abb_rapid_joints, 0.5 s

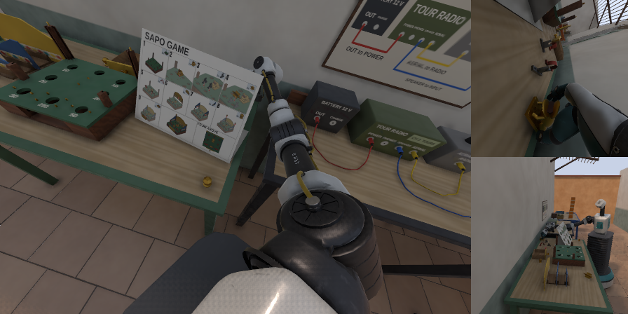R joints 55 52 54 70 -58 -81, 630 -655 32, 45 -37 -81, 78 60 17, 67, tips 15 6 125, 24 88 126, 7 88 125, -10 40 67, -21 39 60. Torso joints 169. Base. Head -46 46. Camera 154 -63 484, 31 -50 -81, -70 -70 16
MoveAbsJ [55.2,51.9,53.9,69.6,-58.3,-80.5], vmax, fine, tool0;
g_MoveTo 67.1;
Set_thumb [15.0,5.9,124.6];
Set_index [23.6,87.9,125.6];
Set_middle [6.6,88.2,125.3];
Set_ring [-9.7,40.0,66.5];
Set_little [-21.5,39.0,60.1];
Set_torso [169.3];
Set_base [0.0,0.0,0.0];
Set_head [-45.8,45.9];

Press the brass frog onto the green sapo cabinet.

MoveAbsJ [54.8,52.1,54.7,69.1,-58.1,-79.3], vmax, fine, tool0;
g_MoveTo 67.3;
Set_thumb [15.1,5.8,124.8];
Set_index [23.6,88.1,125.6];
Set_middle [6.6,87.9,125.5];
Set_ring [-9.8,40.0,66.6];
Set_little [-21.3,39.1,60.1];
Set_base [-0.2,0.0,0.0];
